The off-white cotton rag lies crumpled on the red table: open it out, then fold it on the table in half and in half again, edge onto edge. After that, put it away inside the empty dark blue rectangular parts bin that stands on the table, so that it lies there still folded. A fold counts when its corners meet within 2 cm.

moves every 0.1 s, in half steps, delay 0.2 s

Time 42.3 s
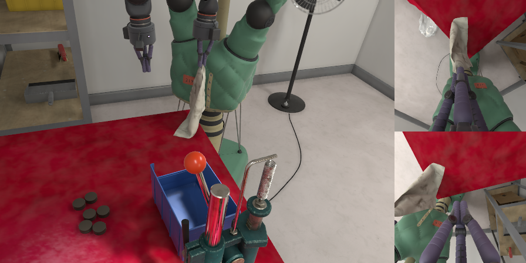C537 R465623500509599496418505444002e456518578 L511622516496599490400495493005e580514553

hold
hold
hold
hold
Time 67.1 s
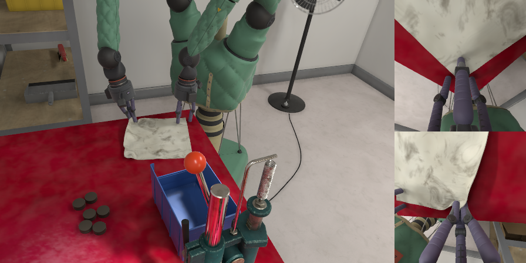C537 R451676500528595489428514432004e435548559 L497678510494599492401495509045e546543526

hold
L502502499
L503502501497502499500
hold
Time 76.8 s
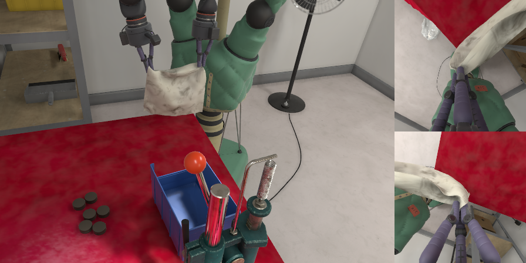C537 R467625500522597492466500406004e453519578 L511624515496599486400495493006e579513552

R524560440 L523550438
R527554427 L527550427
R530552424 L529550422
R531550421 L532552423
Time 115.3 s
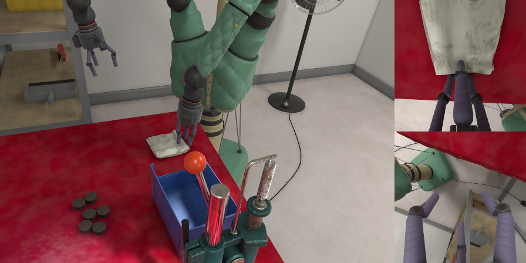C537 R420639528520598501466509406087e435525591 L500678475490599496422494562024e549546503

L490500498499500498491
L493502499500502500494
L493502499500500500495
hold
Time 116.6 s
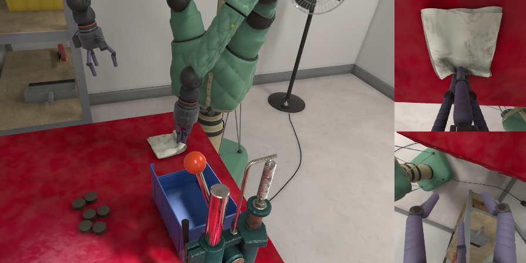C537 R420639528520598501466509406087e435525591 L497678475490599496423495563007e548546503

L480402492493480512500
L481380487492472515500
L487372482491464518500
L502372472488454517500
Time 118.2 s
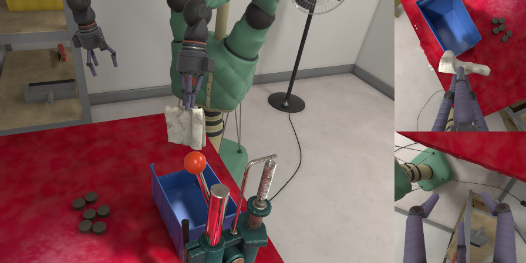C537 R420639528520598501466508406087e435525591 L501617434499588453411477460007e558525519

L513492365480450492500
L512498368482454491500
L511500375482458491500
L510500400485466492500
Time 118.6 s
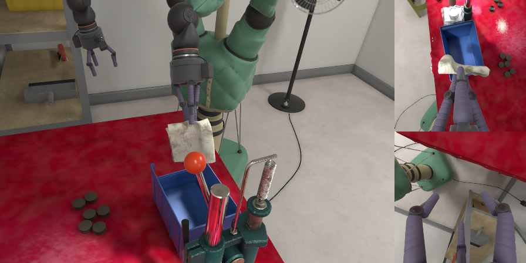C537 R420639528520598501466508406087e435525591 L503615411517583447426475438007e547539508

L508500429488476494500
L506500462492486497500
hold
hold
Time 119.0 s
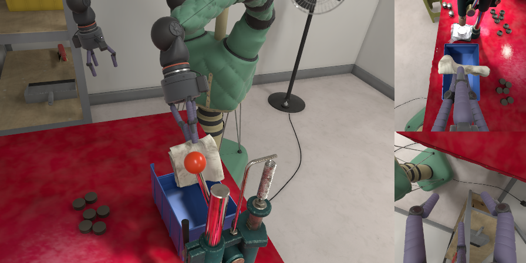C537 R420639528520598501466508406087e435525591 L504615397529579445436473428007e538554501

hold
hold
hold
hold
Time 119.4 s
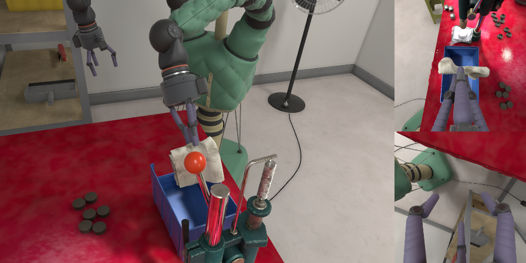C537 R420639528520598501466509406087e435525591 L504615396530578445437473428007e537555500

L501498502
hold
hold
hold
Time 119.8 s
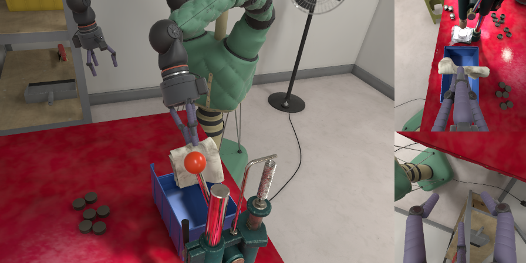C537 R420639528520598501466509406087e435525591 L504616396530578445436473428007e537555500

hold
hold
hold
hold
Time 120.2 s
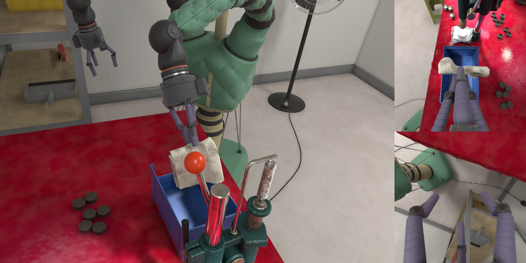C537 R420639528520598501466509406087e435525591 L504616396530578445436473428007e537555500

L507512492497500499500
L515530480496500500500
L524558462491502500500
L528576449487502502500
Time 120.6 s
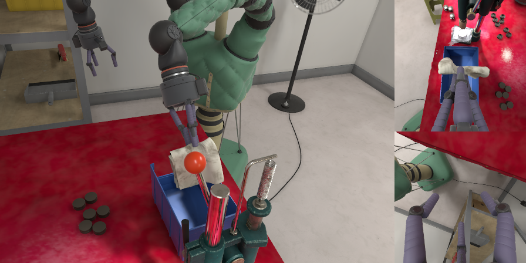C537 R420639528520598501466508406087e435525591 L504618395530577444436473428007e537557500

L531588445487502500500
L529592446486502498500
L526592452485500496500
L523592460487500495500
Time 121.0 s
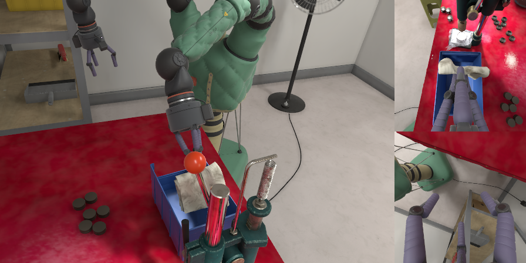C537 R420639528520598501466508406087e435525591 L509632386530573439435468431007e537567495

L513586481
L501576502
L489558532503500501500
L476542556510500502500
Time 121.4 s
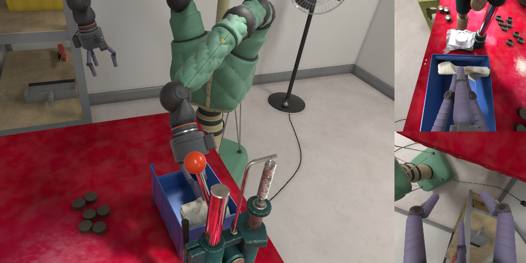C537 R420639528520598501466509406087e435525591 L511647381531569435435466432007e536579493

L469532575520498506500
L466530581528498507500
L468538580534498510500
L469546575537498511500
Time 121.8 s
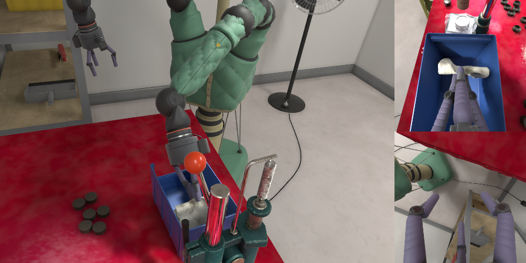C537 R420639528520598501466509406087e435525591 L506654391530576442436471429007e535576494

L472556567537498513500
L477562558535498512500
L481562549530498512500
L485560543525498510500
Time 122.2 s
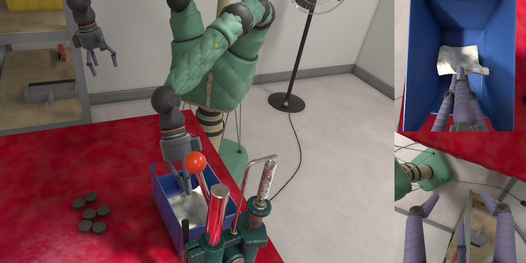C537 R420639528520598501466509406087e435525591 L501663403525588459438482423007e534578494

L491548531518498509500
L493536523512500506500
L498520514506500504500
hold
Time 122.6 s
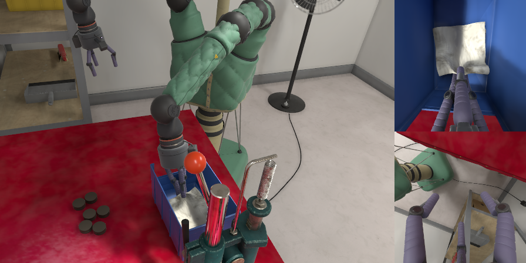C537 R420639528520598501466509406087e435525591 L499673408521593470440488421007e533583494

L502500504
hold
hold
hold
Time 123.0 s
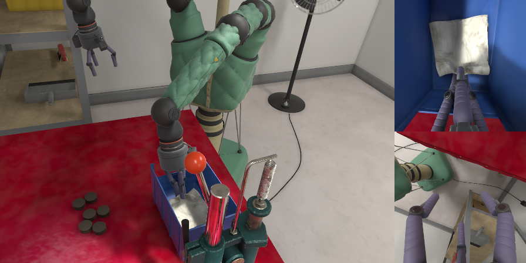C537 R420639528520598501466509406087e435525591 L499674409520594471440489421007e533584493

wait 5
L504494503500500500510
L504492503
L503488501500500500522
L501486502
L503476501501500502526
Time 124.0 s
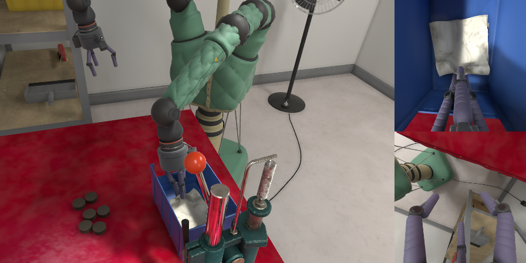C537 R420639528520598501466509406087e435525591 L499674409520594471440489421007e533583494

L503460501
L505436496
L505412493
L507392492501500502500
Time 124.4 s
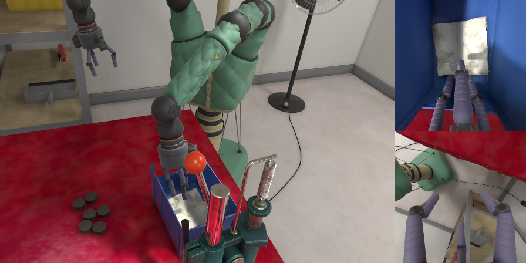C537 R420639528520598501466509406087e435525591 L499670409520594471440489421034e534580494

L508374489503500505500
L508366489503500512500
L509366491505502520500
L508384494505504524500
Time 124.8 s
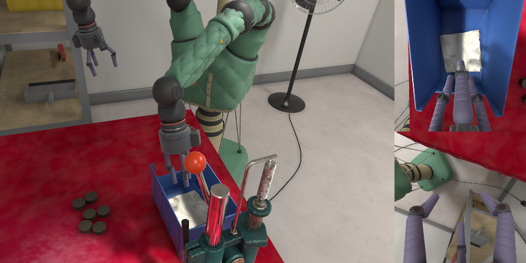C537 R420639528520598501466509406087e435525591 L499652407518594472440488421034e536570495

L510408497504504522500
L506442499503502516500
L503470501
L501488502502500504500
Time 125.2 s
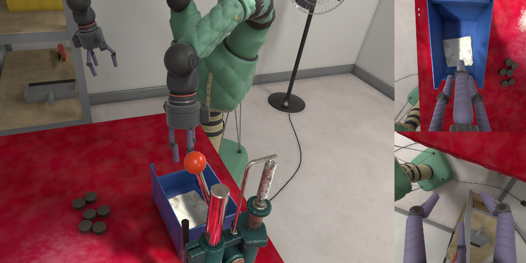C537 R420639528520598501466509406087e435525591 L501633406506596474440483422034e542560496

hold
hold
hold
hold
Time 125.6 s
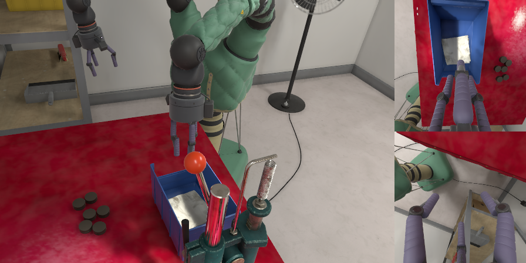C537 R420639528520598501466509406087e435525591 L500631405504597475440482422034e542560496

hold
hold
hold
hold
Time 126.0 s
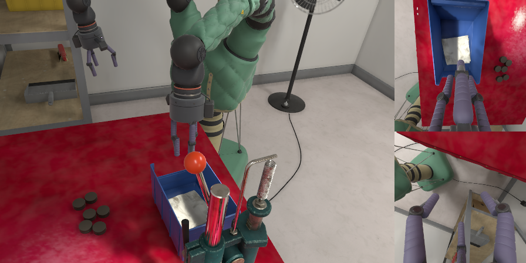C537 R420639528520598501466509406087e435525591 L501631405504597475440482422034e542560496

hold
hold
hold
hold
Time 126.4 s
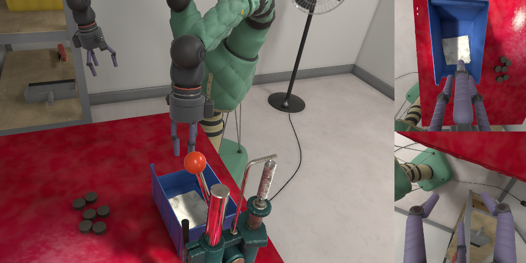C537 R420639528520598501466509406087e435525591 L501631405504597475440482422034e542560496

done
